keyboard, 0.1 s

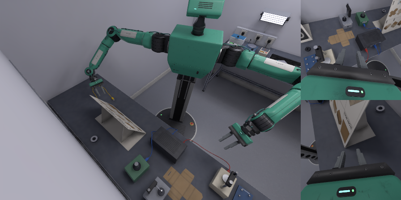R -416 903 856, 41 73 -55, -81 2 -58, 36. L 402 737 330, -67 71 -21, -29 0 96, 36. Base. Camera 1879, 0 75 66, 100 -1 0

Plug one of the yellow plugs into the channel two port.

R> a12 f14 w3 q1
